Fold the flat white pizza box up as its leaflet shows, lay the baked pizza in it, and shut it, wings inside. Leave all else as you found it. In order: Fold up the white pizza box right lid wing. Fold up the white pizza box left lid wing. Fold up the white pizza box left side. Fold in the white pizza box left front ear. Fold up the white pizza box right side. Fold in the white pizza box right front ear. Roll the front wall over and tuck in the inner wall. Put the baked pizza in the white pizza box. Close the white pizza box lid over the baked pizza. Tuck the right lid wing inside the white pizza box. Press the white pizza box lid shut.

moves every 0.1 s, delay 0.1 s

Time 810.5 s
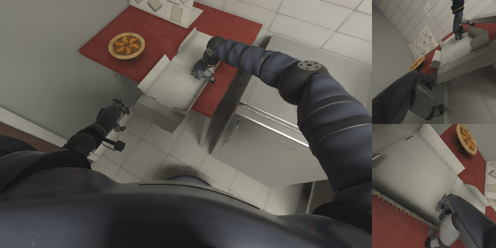C566 R523658374536593493423533555027t516517606i517574605m506544574r490540566l479539560e565574307 L437656322507594534480534408047t519485625i521423625m504423625r485389613l479461559e394600215 E511566

L501540505503500499500r500496500
Ri497525505 L502538506502500499500r500496500
L501526507r500496500
Lr500496499
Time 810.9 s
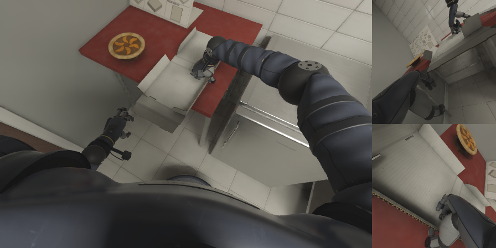C566 R523658374536593493423533554027t516517606i517574605m506544574r490540566l479539560e565574307 L438673322509591540481541411047t519485625i521423625m504423625r485382613l479461559e405609213 E511566

L500504505r500495499
Lr500495499
Lr500496499
Lr500496498
Ri497524505 L499502504r499495498
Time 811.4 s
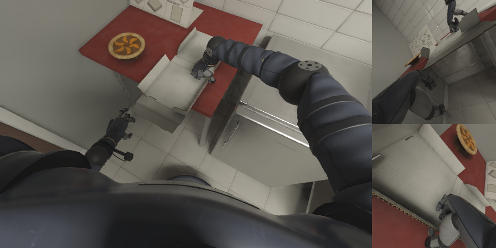C566 R523658374536593493423533554027t516517606i517574605m506544574r490540566l479539560e565574307 L438674322509591540481541411047t519485625i521423625m504423625r485375612l479461559e406609213 E511566

L499501504
Lr500497499
Lr500496498
hold
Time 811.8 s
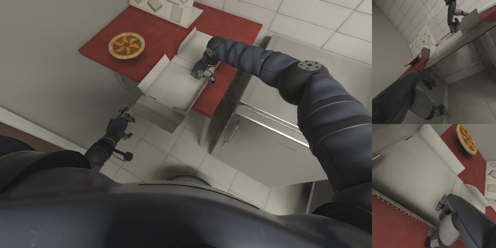C566 R523658374536593493423533554027t516517606i517574605m506544574r490540566l479539560e565574307 L438674322509591540481541411047t519485625i521423625m504423625r484368609l479461559e405608213 E511566

Lr500496498
L501503508r500497498
R501521500i497523506e484514496 L506503518r500497498
L510499524
L509491523
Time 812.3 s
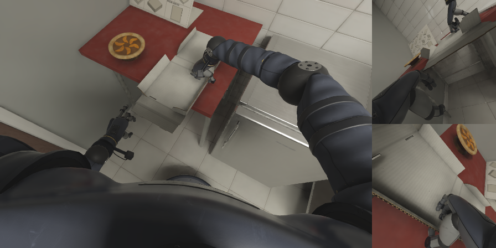C566 R523658375536593494423533555027t516517606i517574605m506544574r490540566l479539560e565576306 L440674326509591540481541411047t519485625i521423625m504423625r484364606l479461559e406611217 E511566

L507484518
L506478515
L506476513m500498501
L506476514498501501500
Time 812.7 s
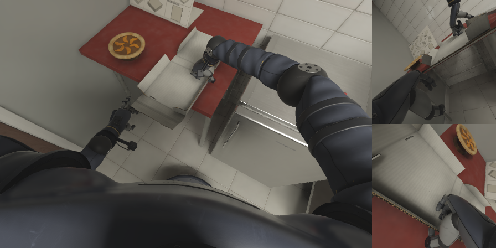C566 R523658375536593494423533555027t516517606i517574605m506544574r490540566l479539560e565576306 L442667330509591540481541411046t519485625i521423625m504424625r484364606l479461559e405611220 E511566

L507476516497501501500m501497501
L507477518494500501500m501498500
L507478518489500503500m501498499e480497536
L507478517483500505500m501499498
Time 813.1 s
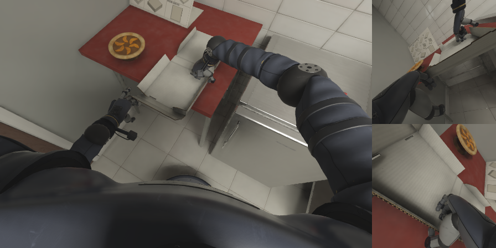C566 R523658375536593494423533555027t516517606i517574605m506544574r490540566l479539560e565576306 L445655335508594534481535408047t519485625i521423625m504423626r484364606l479461559e397610230 E511566

Rt500499500 L506480515478500506500i499499500m501499498
L504484512475500508500m500501499
L501488510474500509500i499497501
L499492508475499510500i500496501m499503501
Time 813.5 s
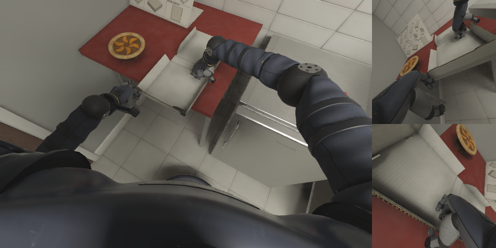C566 R523657375536593494423533555028t516516607i517574605m506544574r490540566l479539560e565575306 L447646337498600504479503402047t519485625i520423625m505423624r484364606l479461559e392609254 E511566

Rt500501499 L499497509475499511500i501496500m499502502
L501501512475499511500m500500501
R502522498 L503503515478500510500i502499499
L505505519483501508500i502501499
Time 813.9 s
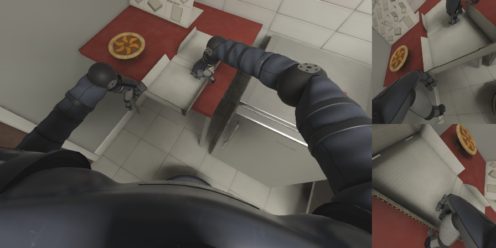C566 R523657375536593494423533555027t516517607i517574605m506544574r490540566l479539560e565575306 L447644338484594470483467407048t519485625i521420626m504424625r484364606l479461559e399609276 E511566

L505505519488501505500i501503499
L503505513i499504499
Li498504500
Li497502501
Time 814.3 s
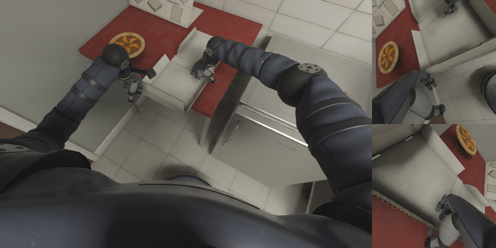C566 R523658375535593494423533555027t516517607i517574605m506544574r490540566l479539560e565575306 L448644341478588458484454412046t519485625i522424625m504424625r484364606l479461559e404609283 E511566

Li497500501
Li498497501
L502503506497500500500i500493501
L508501504495499498500i503491501
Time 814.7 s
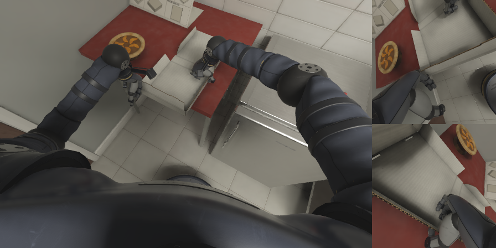C566 R523657375535593494423533555027t516517607i517574605m506544574r490540566l479539560e565576306 L448644341478588458484455412046t519485625i519425626m504424625r484364606l479461559e404609283 E511566

L514500501493499497500i506492500
L516499499491499496500i506496499
L516500499492500496500i505499499r503501502e507499509
L511502502i500505499m501497500r507504504e502497507
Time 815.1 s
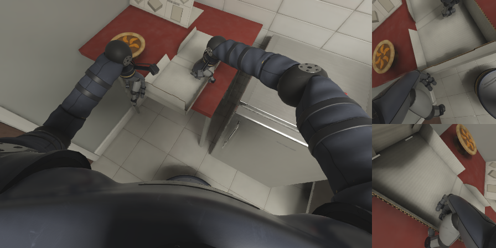C566 R523658375536593494423533555027t516517607i517574605m506544574r490540566l479539560e565576306 L452642340482585451484449416049t519485625i524416626m504425625r481362604l479461559e408610285 E511566

L505504504497501499500i498506499m501496500r510506505
Lm501495500r511508506
R503521498 Lm502493501r510508505
Lm501492500
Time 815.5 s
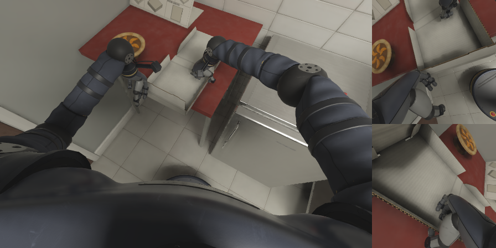C566 R523658375536593494423533555027t516517607i517574605m506544574r490540566l479539560e565576306 L454642339484584449485447417047t519485625i523421625m504425625r485364606l479461559e408609287 E511566

Lm501492500r506506504
Rt499501499 Lm500493500r503504503
Lm499494500r501502503
Lm498495499r499501502
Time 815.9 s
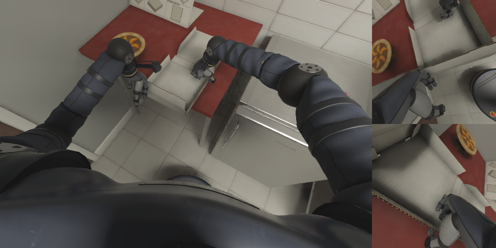C566 R523657375536593494423533555027t516517606i517574605m506544574r490540566l479539560e565576306 L454642339484584449485447417048t519485625i523422625m505422626r486365607l479461559e408609287 E511566

R502522498 L504503507496502499500m498497499r498502502
R502524498t500501500 L505499510491501497500m499499499r498503502e503492515
R502525499 L506497513489500497500m500499500r500502501e502488521
L507497516491500498500m503499501r504501500e505488521
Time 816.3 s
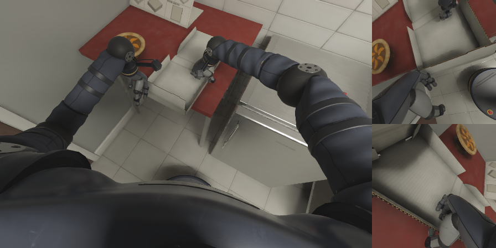C566 R523658375535593494423533555027t516517607i517574605m506544574r490540566l479539560e565576307 L455641340486581443484441420047t519485625i523422625m502424624r480364606l479461559e408607292 E511566

L509499518494501499500m504497502r508501500e507491519
Rt499501499 L511500520496502499500m504494502r510500499e508492518
L513500521m505491501r510498498e508492517
Ri498524505 L514500521499503498500m504490500r510496497e509492515
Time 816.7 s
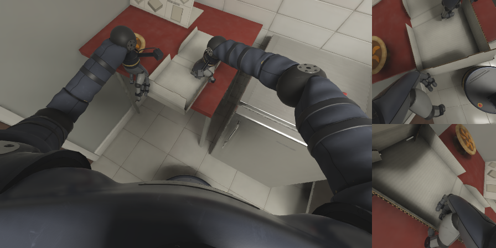C566 R523657376535593494423533555027t516517607i517573605m506544574r490540566l479539560e565576307 L457639344487577437486436425046t519485625i523422625m505426626r480366607l479461559e411603298 E511566

L514501518m503492499r510498500e508493512
L511503513m499494498r510501501
Lm496494498r510501502
Lm495494498r510501500
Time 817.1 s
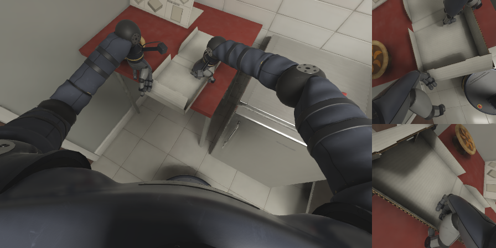C566 R523658376535593494423532555027t516517607i517573604m506544574r490540566l479539560e564576307 L459638347487577437486436425047t519485625i523422625m507424625r482364607l479461559e412602301 E511566

L503504507m495494499r510500499
R502524497 Lm495494501r510495495
Lm498497502r510496494
L504505509m501500503r510496494
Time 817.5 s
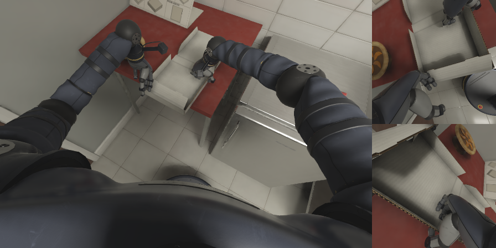C566 R523658376535593494423532555027t516517607i517574604m506544574r490540566l479539560e565576307 L460638348487577438486436424047t519485625i523422625m501423623r483364607l479461559e412602301 E511566

Ri498524506 L505506514498504499500m505503502r509496494e503495508
L507506517498505499500m504502502r508499498e504492511
L509506519m504499502r505503503e506492511
L510507519500503498500m504492501r501504505e507495509
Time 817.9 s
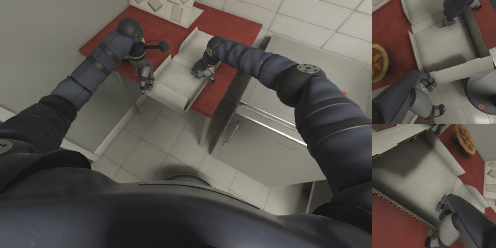C566 R523658376535593494423532556027t516517606i517574604m506544574r490540566l479539560e565576307 L460638350485577437484436425043t519485625i523425624m504429626r487359601l479461559e413600304 E511566

Rt499500500 L510508518m503490500r498504505e507498507
L510509517502502498500m501492499r497505505
L510509517504502497500m498491499r497504504
L507509514504502498500m496490500r500502502
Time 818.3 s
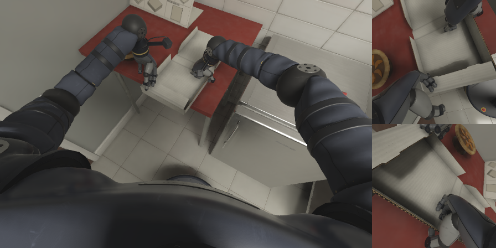C566 R523658376535593494423532556027t516517607i517574604m506544574r490540566l479539560e564576307 L463639355485578440483438424042t519485625i523425624m507430624r483366608l479461559e415598307 E511566

Lm495488501r504497498
L501507506m494487502r508494494
Lm495489502r510495495
Lm498492502r510495495
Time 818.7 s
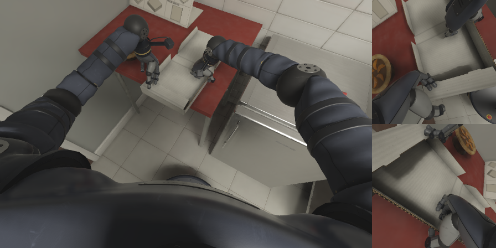C566 R523658376535593494423532555027t516517607i517574604m506544574r490540566l479539560e564576307 L465639357486581443481442421046t519485625i523424624m502423624r482365607l479461559e416598307 E511566

Lm502494502r510496494
Rt500501499 Lm505497503
L500508504501502498500m505500502r508498497
Ri498524506 L500509502504503497500m505501502r504501501
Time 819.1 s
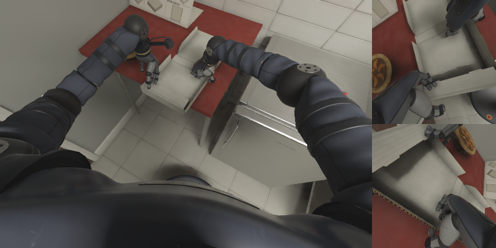C566 R523658375535593494423532555027t516517607i517573604m506544574r490540566l479539560e564576307 L465639358486581443482442421047t519485625i523423624m503423625r487361603l479461559e416598307 E511566

L498510500506504497500m503500502r500504505
L497510498506504497500m501498502r497504505
L497509499504503498500m497496501r495505505
Lm495494500r495506505
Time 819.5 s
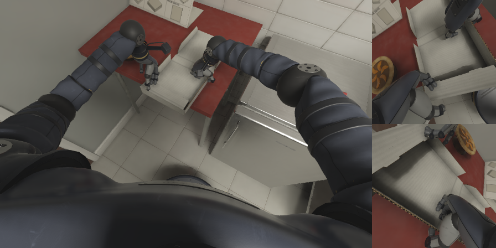C566 R523658375535594494423532555026t516518606i517573604m506544574r490540566l479539560e564576306 L464641357487587453477451416045t519485625i523423624m507426626r484363605l479461559e410600302 E511566

Rt500499500 Lm495491499r498506506
L499508503498501500500m495492499r503505505
Lm496492499r508503503
L498509502504502499500m499495500r510496496
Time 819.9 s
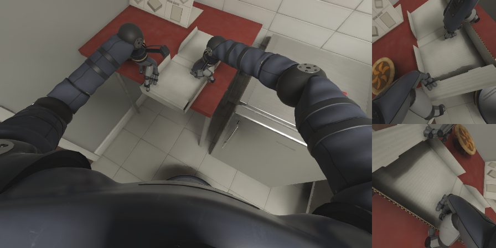C566 R523658375535594494423532555027t516517607i517573604m506544574r490540566l479539560e564576306 L464641356487588455476453415047t519485625i523423624m501422624r479366609l479461559e410600301 E511566

L498511500513504498500m503497502r510495495
Ri498524506 L498511499519505498500m505502503r510495495
L499510498521506497500m505506502r509496494
L500511498521506497500m504507502r501498496
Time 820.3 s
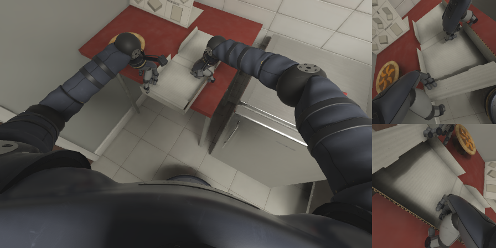C566 R523658375535593494423532555027t516517607i517573604m506544574r490540566l479539560e564576306 L463642356487596476471473408047t519485625i523423625m504422625r490361604l479461559e402602292 E511566

L500512498521506497500m503506502r494502501
L501512498521507497500m500502501r493503504
L502513496520508498500m497497501r495503504
L507512493519510499500m496492499
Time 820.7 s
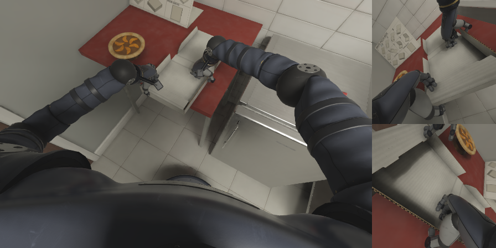C566 R523658375535593494423532555027t516517607i517573604m506544574r490540566l479539560e564576306 L463644355490599506463502407044t519485625i523422625m507429626r486362604l479461559e395603282 E511566

L512511491517513500500m495493498r499501501
L512509494512511501500m496494498
Lm500498499
Lm502501501
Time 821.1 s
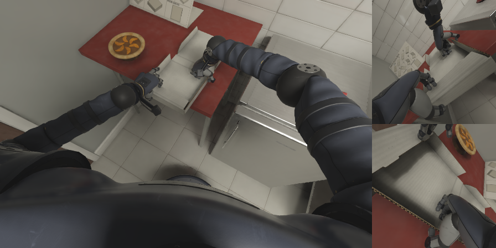C566 R523658375535593494423532555027t516517607i517573604m506544574r490540566l479539560e564576306 L468646351493594533449525418049t519485625i523421625m501421624r484364606l479461559e391604272 E511566

Lm503503501
Lt497500500i501500501m503501501r500505503
Lt496497500i501501501m503500500r502556514
Lt497488498i501505500m502504499r505590488l500500498
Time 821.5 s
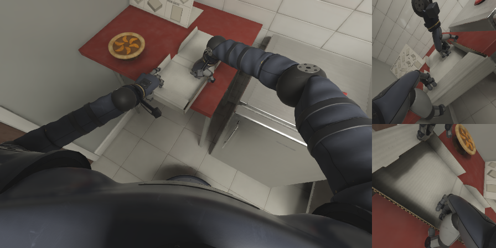C566 R523658375535593494423532555027t516517607i517573604m506544574r490540566l479539560e564576306 L468646351494594533449526418048t519485625i523421625m504423625r484365607l479461559e391604271 E511566

Rt501500500 Lt500479496i500510499m501509498r506581452
Lt501478495i500513498m500511497l501500497
Lt499509501i501501500m501497501l500500502
Lt499515502r499499495l500500502
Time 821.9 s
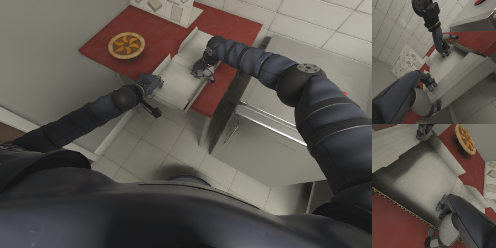C566 R523658375535593494423532555027t517517607i517573604m506544574r490540566l479539560e564576306 L468646351494594533449525418026t516470622i523426625m506432623r491459569l479461557e391604271 E511566

Rt499500500 Lt499518502i501498501r500500498
Lt500507501i501498501
Lt501500500r500501499
Lt500497500
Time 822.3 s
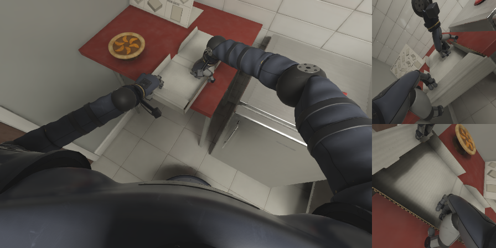C566 R523658375535593494423532555027t516517607i517573604m506544574r490540566l479539560e564576306 L468646351494594533449525418046t515485625i524423626m507424625r490460566l479461559e391604271 E511566

hold
L503508504496500500500i500499500
L508511502492499498500
L511514501489499498500
L511516500487499499500i501501500
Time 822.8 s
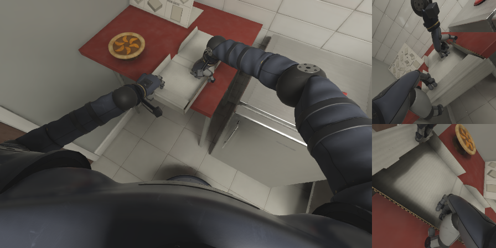C566 R523658375535593494423532555027t516517607i517573604m506544574r490540566l479539560e564576306 L470647351495595529450523417046t515483625i523422626m507424625r490460566l479461559e393605273 E511566

L509516499487499501500i501502500
Ri498525506 L507517497489499504500i501502500m500501500
L503516495492499508500i500502500
L500514493495499510500m500502500
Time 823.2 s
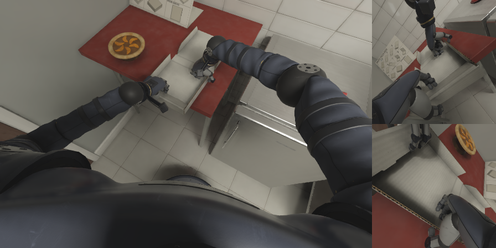C566 R523658375535593494423532555027t516517607i517573604m506544574r490540566l479539560e564576306 L473651348493599515451510413046t515483625i524422626m506422625r490460566l479461559e397607277 E511566

L498511495497499509500i500503500m500503500
hold
Li500505500m500504500
L499506502
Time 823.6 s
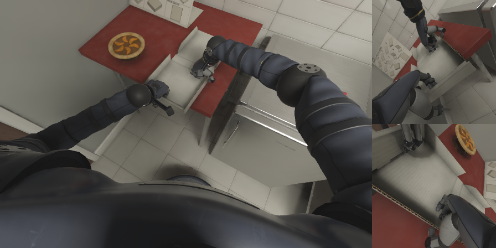C566 R522658375535594494423532555027t516517607i517573604m506544574r490540566l479539560e564576306 L473653345483598512452502412047t515483625i524421626m506421626r490460566l479461559e400609278 E511566

Li500505499m500504499
Li500505499m500504499
Li500505499
Li500506499m500504499
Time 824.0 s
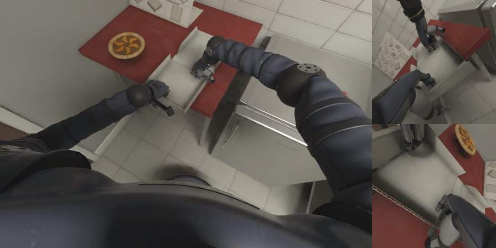C566 R522658375535594494423532555027t516517607i517573604m506544574r490540566l479539560e564576306 L473653345483598512452502412046t515483625i524422625m506423626r490460566l479461559e400609278 E511566

hold
hold
hold
L497504498
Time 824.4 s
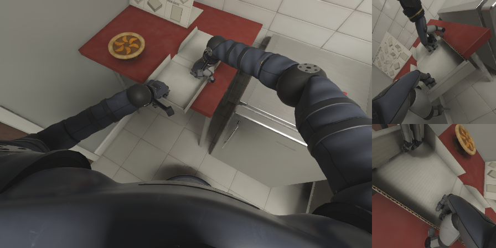C566 R522658375535594494423532555027t516517607i517573604m506544574r490540566l479539560e564576306 L473653345482598512452502412045t515483625i524423625m506423625r490460566l479461559e400609278 E511566

L494504493e491494495
L492504491i500506500m500504499
L492504491
L490504489i499511499m500509498
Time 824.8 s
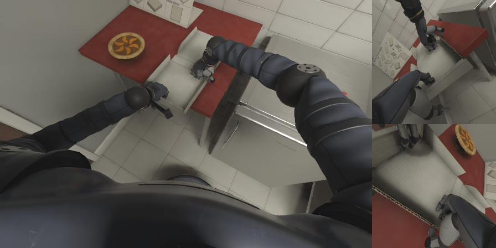C566 R522658375535594494423532555027t516517607i517573604m506544574r490540566l479539560e564576306 L471653342483598512452502412050t515483625i525417626m507418626r490460566l479461559e397607276 E511566

L489505490497500499500i499514499m499511498
Ri498525505 L491508495493500493500i498517498m499514497
Ri497525505 L492511501489500487500i498520498m499517497
L493514503490500489500i497522498m499519497
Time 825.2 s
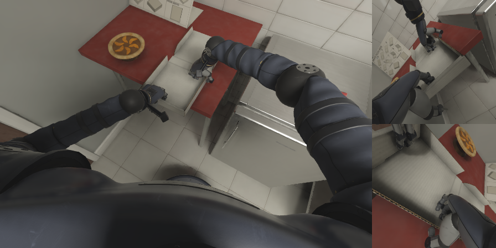C566 R521658375534594494422532554027t516517607i518575604m506544574r490540566l479539560e563576306 L470653340491599508451503413053t515483625i525414626m507415626r490460566l479461559e392604274 E511566

Ri496523506 L494517502493499493500i498522497m499519496
L495519501i497522497m498518497
Ri496522506 L494522499495499501500i498520496m499517497
L493521498i498519497
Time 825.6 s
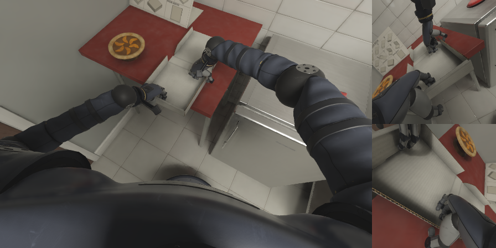C566 R521658375534594494422532554028t516517607i517575604m506544574r490540566l479539560e563576306 L471654342502600504451505413046t515483625i524422625m506423624r490460566l479461559e391604274 E511566

Ri496521506
L492520496i498517497m499514499
Ri496520507 Lm499513499
L493519495495500504500i497516497
L496513496498498510500m499513499r500499500
